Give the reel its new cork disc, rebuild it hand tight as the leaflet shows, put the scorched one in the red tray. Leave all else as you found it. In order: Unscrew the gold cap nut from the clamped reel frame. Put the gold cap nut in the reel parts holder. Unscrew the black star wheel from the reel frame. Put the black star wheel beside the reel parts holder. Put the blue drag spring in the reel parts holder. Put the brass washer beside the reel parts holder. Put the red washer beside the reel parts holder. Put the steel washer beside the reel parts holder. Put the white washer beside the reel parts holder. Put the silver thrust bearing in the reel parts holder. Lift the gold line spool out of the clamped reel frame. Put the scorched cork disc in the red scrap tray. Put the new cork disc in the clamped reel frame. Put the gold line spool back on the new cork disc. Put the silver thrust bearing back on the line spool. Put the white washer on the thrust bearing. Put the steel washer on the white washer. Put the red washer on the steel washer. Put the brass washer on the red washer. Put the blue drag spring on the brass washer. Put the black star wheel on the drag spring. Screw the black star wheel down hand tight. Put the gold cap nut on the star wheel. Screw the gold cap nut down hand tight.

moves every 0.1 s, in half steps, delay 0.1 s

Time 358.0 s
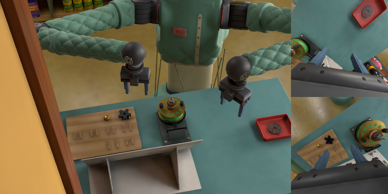C549 R470840550501600498600499493067e366814617 L566831521499600499569500428076e678781579

R451558508500474500504
R461556506500478500500
R470556505500484500500e483532520
R479560505501488501500e489526514
R489558506500492500497
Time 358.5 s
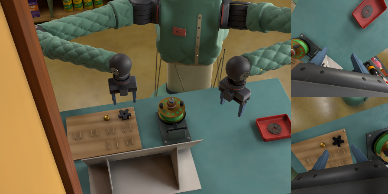C549 R458859552501600498599499515071e360824626 L566831521499600499569500428076e678781579

R496560504
R501552501
R503550503
R503540503
R501528501
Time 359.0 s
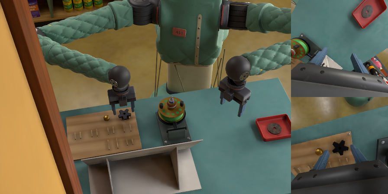C549 R458873552502600498599499517068e358831627 L566831521499600499569500428076e678782579

R500512500
R500502503
R500500503
hold
hold
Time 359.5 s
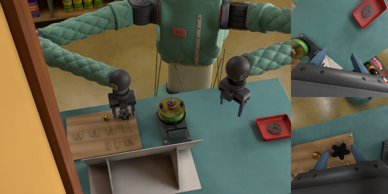C549 R458876552502600498599499516068e358832627 L566831521499600499569500428076e678782579

hold
hold
hold
R503498503
R504498501
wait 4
R503496503500500500460
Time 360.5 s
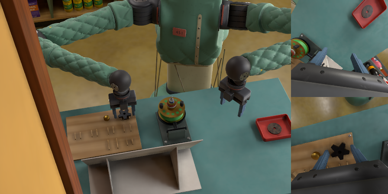C549 R458876552502600498599499516068e358832627 L566831521499600499569500428076e678782579

R503496503500500500460
R501496501499500501460
R500498500499500501490
R501498501500500500490
R500498503500500500490
hold
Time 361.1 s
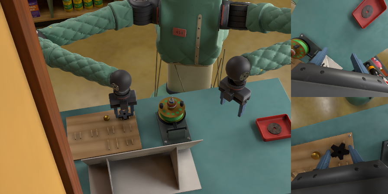C549 R458876552501600498599499516056e358832627 L566831521499600499569500428076e678782579

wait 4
R501492501
R502484504
R502470504e504488493
R501458501e505482491
R503448500e508480489
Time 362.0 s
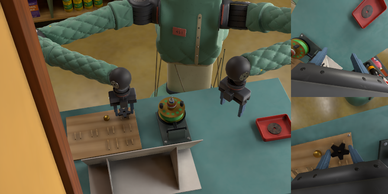C549 R458869552501600498599499516056e358829627 L566831521499600499569500428076e678781579

R503444500500498500500e510482487
R508434497500496500500e512478481
R514432497500494500500e515478476
R524438498500488500500e521476470
R534438496500482500500
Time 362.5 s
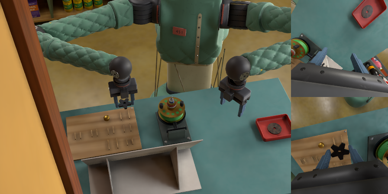C549 R461854551501600498598499522056e361822623 L566831521499600499569500428076e678781579

R544438495500476500500
R551440496500472500500
R555442495500472500500
R556442490500472500500
R559446493500470500500e548472447
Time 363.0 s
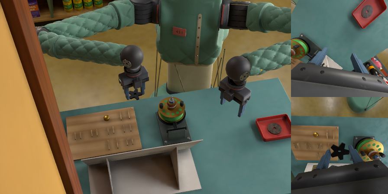C549 R475839549502600499589499546056e371815611 L566831521499600499569500428076e678781579

R562454493500470500500e548474449
R569464494500468500500e553482442
R575472494500468500500e555488439
R576484496500468500500e558494442
R575496497500470500500e557502446
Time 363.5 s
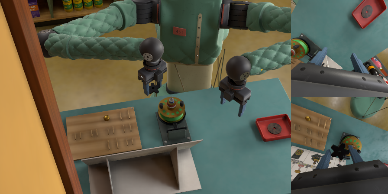C549 R494830546502600500571499570056e385808597 L566832521499600499569500428076e678781579

R574502498499470499500e557506446
R571506499499472499500e553508451
R547522500500482500500e536518465
R521534501500492500500e515526481
R504526501
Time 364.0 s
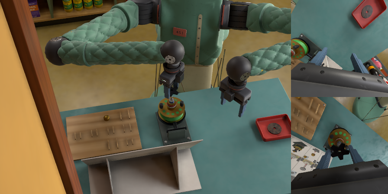C549 R510835545502600500556499583056e395810587 L567832521499600499569500428076e678782579

R499514501
hold
R499500501
hold
hold
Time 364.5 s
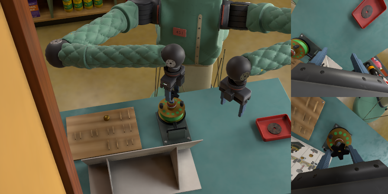C549 R510838545502600500555499583056e395811586 L567832521499600499569500428076e678782579

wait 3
R496496504
hold
hold
R497498503
hold
hold
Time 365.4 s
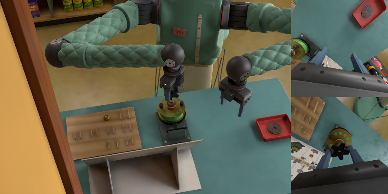C549 R509838545502600500555499583056e395811587 L567832521499600499569500428076e678782579

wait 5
R499498501
R499500501
R499504501
R497506503
R497508503
R497508503
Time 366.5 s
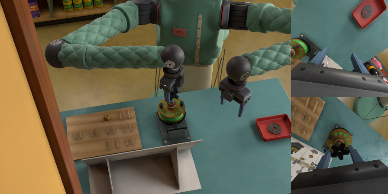C549 R509840545502600500555499583056e395812587 L566832521499600499569500428076e678782579

R499510501
R499510501
R499508501
R497508503
R499504504
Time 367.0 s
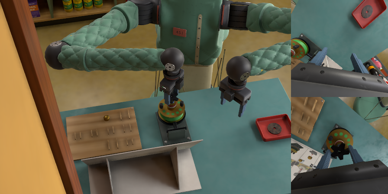C549 R509843545502600500555499583056e394814587 L567832521499600499569500428076e678782579

R497500503
hold
hold
R499502501
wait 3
R497502503500506500500
R497502503500516500500
R497502503500530500500
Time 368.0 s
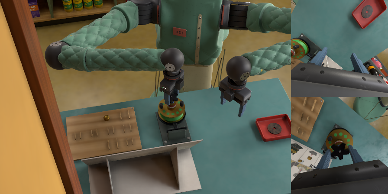C549 R509843545502600500558499581056e394814587 L567832521499600499569500428076e678782579

R497502503500546500500e499492501
R499502501500564500500e499486504
R499502501500580500500e499486504
R499502501500592500500e499486504
R499502501500596500500e499482504
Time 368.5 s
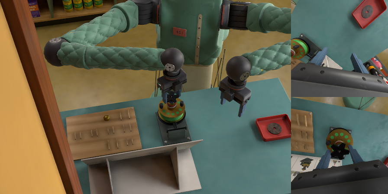C549 R509843545501600499596499528056e394808588 L566831521499600499569500428076e678781579

R499502501500596500500e500482506
R499502501500600500500e500482506
R499502501500598500500e502482504
R499502501499598501500e502480504
R499502501499600501500e503480506
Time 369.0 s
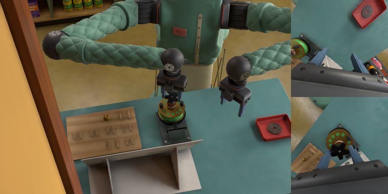C549 R509843546500600498585499448056e393801591 L566831521499600499569500428076e678781579

R499502501500600500500e503480506
R499502501500598500500e503478506
R499502501500600500500e504476507
R499502501500600500500e506478506
R499502501500598500500e506478506
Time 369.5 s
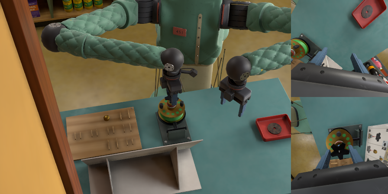C549 R510843546498600499508499400056e394793594 L567832521499600499569500428076e678782579

R499502501500598500500e506476506
R499502501500600500500e509474505
R499502501500598500500e509474505
R499502501500598500500e510474507
R497502503500598500500e510472507
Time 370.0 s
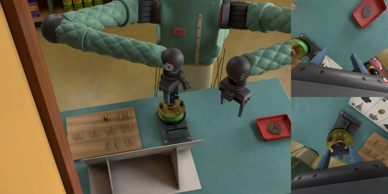C549 R511843546498600501419499442056e395784598 L567832521499600499569500428076e678781579

R497502503500600500500e510472507
R497502503500600500500e513472507
R497502503500598500500e514472508
R497502503500598500500e516470507
R499502501500600500500e517468508
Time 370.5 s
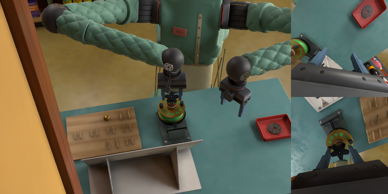C549 R511843545500600502405499530056e398774602 L567831521499600499569500428076e678781579

R499502501500600500500e520466508
R497502503500598500500e520466508
R499502504500592500500e520468508
R499502504500588500500e521470507
R497502503500572500500e520476505
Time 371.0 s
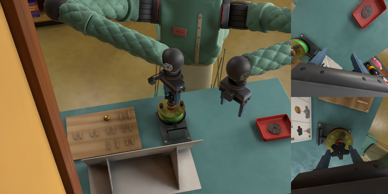C549 R510843545502600502457499590056e402763607 L566832521499600499569500428076e678781579

R497502503500554500500
R497502503500536500500
R499502504500524500500
hold
hold
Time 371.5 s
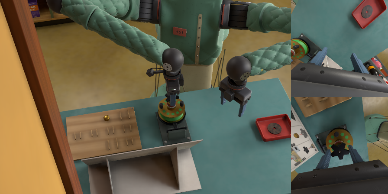C549 R510843544502600501495499600056e404759609 L566832521499600499569500428076e678781579

hold
R500500503
R500496503
R500494503
R500492503
R500490503
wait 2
R500492503
R500494503500500500515
R500496503500500500512
hold
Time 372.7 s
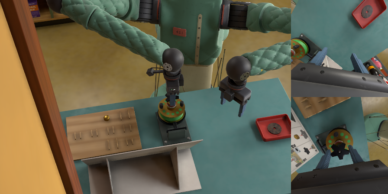C549 R510843544502600501495499600057e404758609 L566831521499600499569500428076e678781579

R499498501500492500500
R497500503500482500500
R497500503500466500500
R497498503500448500500
R499498501500430500500
